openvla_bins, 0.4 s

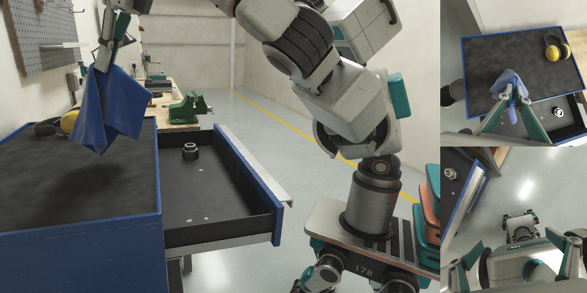R 291 -326 964, 5 94 34, 52 -31 80, 144. L -244 -178 558, -43 81 39, 16 -36 92, 8. Camera 1248, 1 -93 -37

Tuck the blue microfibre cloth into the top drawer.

128 128 128 128 128 128 255 161 111 127 125 165 132 9
